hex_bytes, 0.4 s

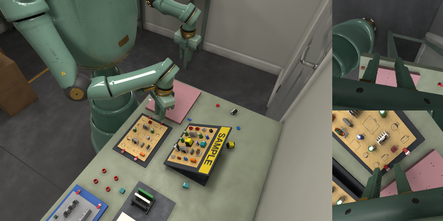R -18 717 543, -12 98 -14, -49 7 87, 26. L 102 678 862, 0 100 0, 86 0 -51, 30. Base. Camera 1585, 1 79 62, 100 -1 0

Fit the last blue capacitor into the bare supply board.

6EC7D47FF87F683B1FD0B800800800800800800BA1800800800
